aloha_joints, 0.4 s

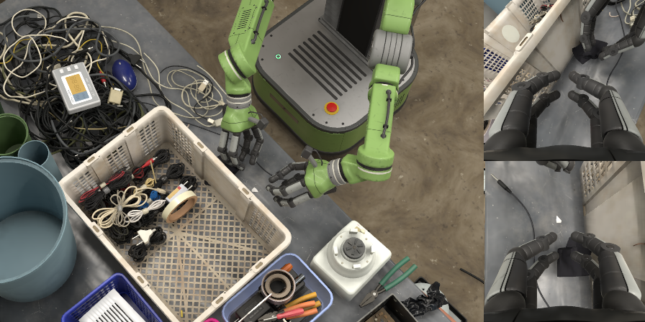R joints -34 21 43 34 34 -71 46, 619 229 55, 38 51 -78, 91 -3 42, 20, tips 18 -18 147, 18 18 147, -18 18 147, -18 -18 147. L joints 37 1 53 47 86 -102 20, 616 350 93, 65 -52 -55, -76 -51 -40, 12, tips 18 14 147, 18 -14 147, -18 -14 146, -18 14 147. Torso joints 513. Camera 1145 805 1795, -28 -30 -91, -75 66 1
[0.651, 0.020, 0.919, 0.822, 1.504, -1.785, 0.342, 0.09, 0.018, 0.014, 0.147, 0.018, -0.014, 0.147, -0.018, -0.014, 0.146, -0.018, 0.014, 0.147, -0.592, 0.363, 0.747, 0.586, 0.586, -1.238, 0.797, 0.16, 0.018, -0.018, 0.147, 0.018, 0.018, 0.147, -0.018, 0.018, 0.147, -0.018, -0.018, 0.147, 0.513]

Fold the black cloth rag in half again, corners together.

[0.651, 0.022, 0.918, 0.821, 1.504, -1.784, 0.341, 0.09, 0.018, 0.014, 0.147, 0.018, -0.014, 0.147, -0.018, -0.014, 0.146, -0.018, 0.014, 0.147, -0.573, 0.477, 0.685, 0.485, 0.652, -1.283, 0.817, 0.16, 0.018, -0.018, 0.146, 0.018, 0.018, 0.147, -0.018, 0.018, 0.147, -0.018, -0.018, 0.147, 0.513]
